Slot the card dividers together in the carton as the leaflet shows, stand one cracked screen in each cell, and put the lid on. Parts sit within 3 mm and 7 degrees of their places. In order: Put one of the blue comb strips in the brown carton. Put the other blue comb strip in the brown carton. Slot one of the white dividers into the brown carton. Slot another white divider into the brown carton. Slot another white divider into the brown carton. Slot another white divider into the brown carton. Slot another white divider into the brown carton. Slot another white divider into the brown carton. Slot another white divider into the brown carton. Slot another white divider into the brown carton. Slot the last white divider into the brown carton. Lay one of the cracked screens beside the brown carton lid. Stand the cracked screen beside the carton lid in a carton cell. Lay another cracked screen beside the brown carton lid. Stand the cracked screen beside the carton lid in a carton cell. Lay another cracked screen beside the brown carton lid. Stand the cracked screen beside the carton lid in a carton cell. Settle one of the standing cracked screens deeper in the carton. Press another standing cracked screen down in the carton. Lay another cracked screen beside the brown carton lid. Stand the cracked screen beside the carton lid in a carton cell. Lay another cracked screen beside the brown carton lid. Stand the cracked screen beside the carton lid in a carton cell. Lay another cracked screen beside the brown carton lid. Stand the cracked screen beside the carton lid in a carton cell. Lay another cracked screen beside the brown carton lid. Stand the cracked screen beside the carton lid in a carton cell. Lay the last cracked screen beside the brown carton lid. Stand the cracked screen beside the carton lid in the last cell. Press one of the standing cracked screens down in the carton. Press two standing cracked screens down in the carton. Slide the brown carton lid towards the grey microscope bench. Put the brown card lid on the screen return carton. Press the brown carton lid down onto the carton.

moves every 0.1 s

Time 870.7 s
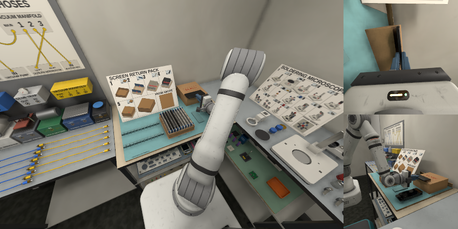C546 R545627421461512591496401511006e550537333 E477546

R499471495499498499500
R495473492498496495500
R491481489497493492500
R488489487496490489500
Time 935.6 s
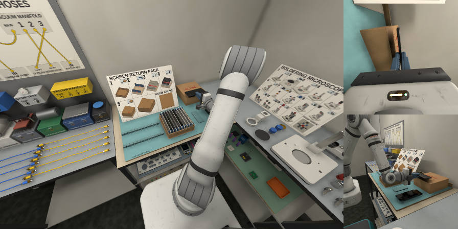C546 R544624423461512591496401511006e548535332 E477546

R500479496500498498500
R498480494499497496500
R495487492498494494500
R492493490497492492500
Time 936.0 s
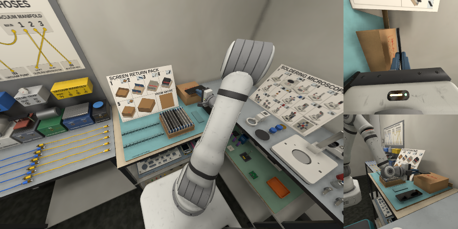C546 R543617421457516589490401513006e546530325 E477546

R490497489496491490500
R488498488495490488500
R487498487495489488500
R487499486495489487500
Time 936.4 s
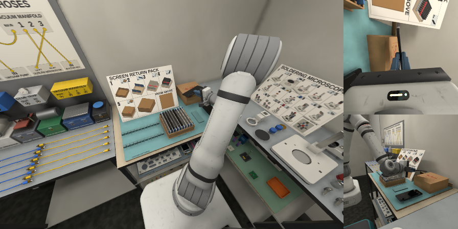C546 R538617415448530580470406516006e543526319 E477546

R487498485495488487500
R488497485495488487500
R489498485494489487500
R489499485494489487500
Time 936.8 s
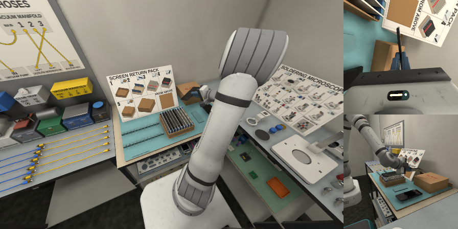C546 R533616409443546568451415517006e539523312 E477546

R489498485495488487500
R490499486495488488500
R489499485495489488500
R489498485495489487500
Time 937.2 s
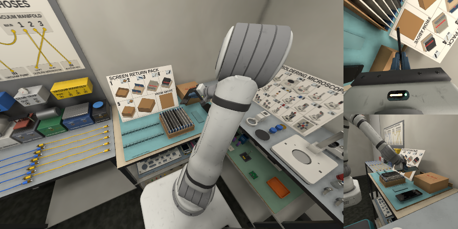C546 R529616404443559557436425514006e535520307 E477546

R490497485495489487500
R491497486494488487500
R491498485494488487500
R490498485495489487500
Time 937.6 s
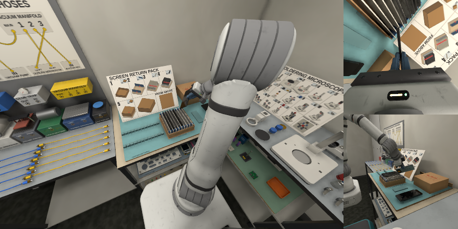C546 R525615397448575541419441506006e530518302 E477546

R490498485495489488500
R491497485494489488500
R491498485494488487500
R491497485495488487500
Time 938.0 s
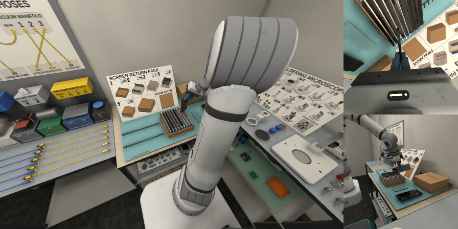C546 R522614391456585528411455497006e527517298 E477546

R492497486495489487500
R492497486495489487500
R492497485495489487500
R492497485495489487500
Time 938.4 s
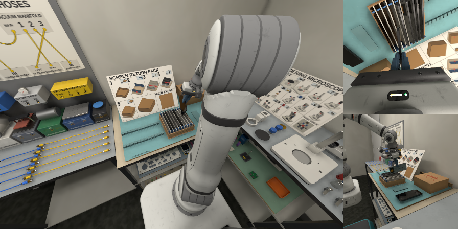C546 R518612385471595515405474483006e524516294 E477546

R492497486494489488500
R492497487494488488500
R493497487495489488500
R494497488496491489500
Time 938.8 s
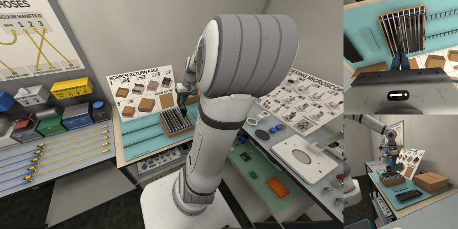C546 R516612380485599505405487471006e522516292 E477546

R495497489496492491500
R495500492496493493500
R496508494497495495500
R498515496498497496500
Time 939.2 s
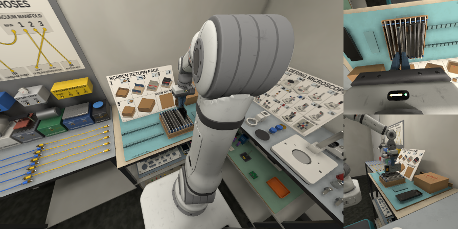C546 R514613376496600499408496462006e521516292 E477546

R499519498499498498500
R500518499
R500515500
R500510500
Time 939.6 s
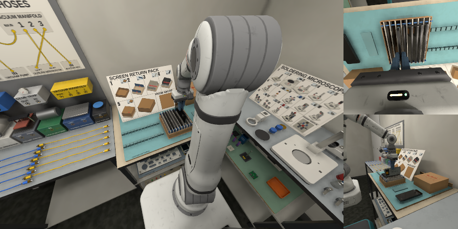C546 R513620376498600498408497461006e520516296 E477546

R499505500
R500501499
hold
hold
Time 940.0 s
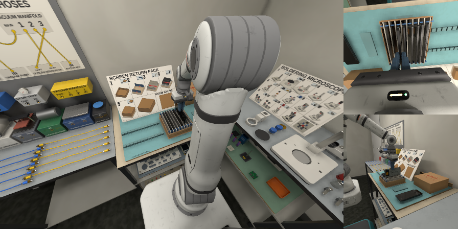C546 R513621376498600498408497461006e520517296 E477546

R501501500
R503502499
R503504499
R501506499
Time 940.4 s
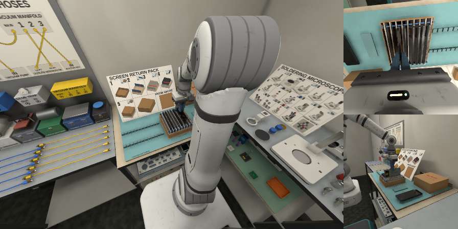C546 R514622375498600498408497461006e520517296 E477546

R500508500
R500510500
R500513500
R500515500
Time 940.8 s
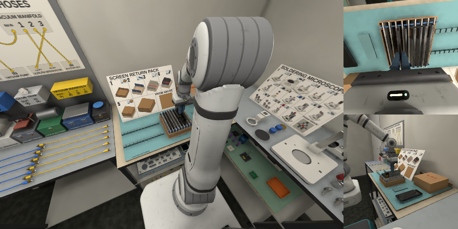C546 R514627375498600498408497461006e520517299 E477546

R500515500
R500514500
R500511500
R500508500
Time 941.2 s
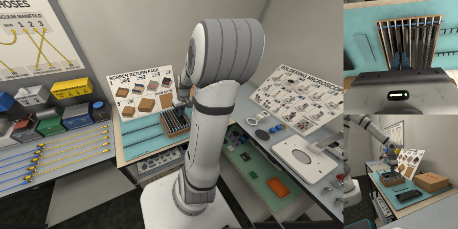C546 R514632375498600498408497461006e520518302 E477546

R500506500
R500506500
R500506500
R500505499
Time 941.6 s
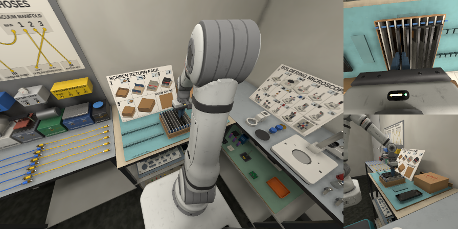C546 R514635375498600498408497461006e520518304 E477546

R501503499
hold
R500500500
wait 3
R500500500500500500514
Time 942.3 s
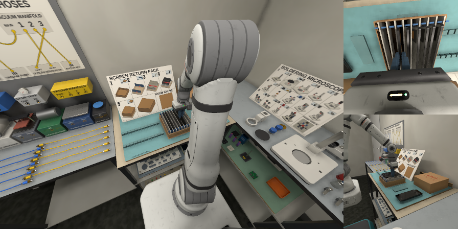C546 R514635375498600498408497461006e520519305 E477546

R500500500500500500504
hold
hold
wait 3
R500496500
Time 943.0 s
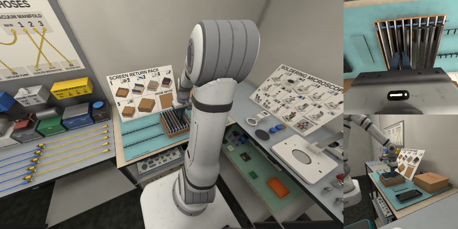C546 R514636375498600498408497461009e520519305 E477546

R500492500
R501490500
R501491500
R500490501
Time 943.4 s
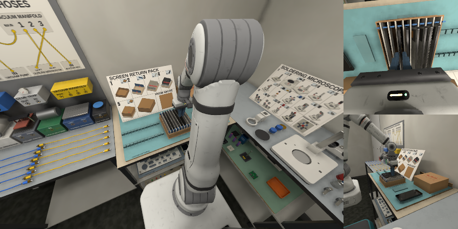C546 R515632375498600498408497461009e520518302 E477546

R501488501
R505485502
R512485504
R524490509
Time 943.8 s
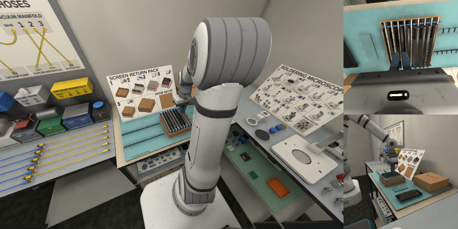C546 R517627376498600498408497461009e521517300 E477546

R536497514
R547502517
R553502519501500499540
R555501520501500498540
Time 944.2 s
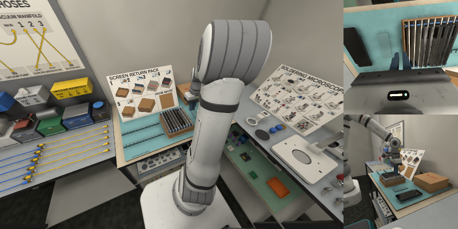C546 R534626383497600499408497461009e525519306 E477546

R555501520501500498540
R555502520500500498540
R555501520500500499540
R552501519501500499540
